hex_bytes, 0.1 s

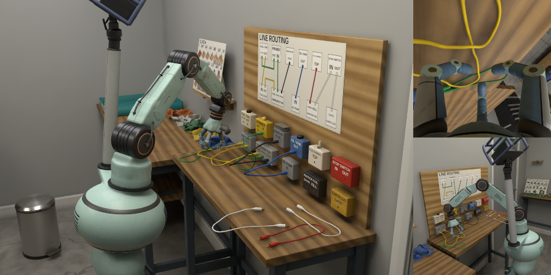R -11 661 1961, -27 96 -7, -93 -28 -25, 37, tips 0 -26 132, 23 14 132, -22 13 132. Base. Camera 714, -1 29 96, 100 2 0

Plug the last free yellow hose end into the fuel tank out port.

8027E786C7E4825767BDF800800800800800800800800800800800800
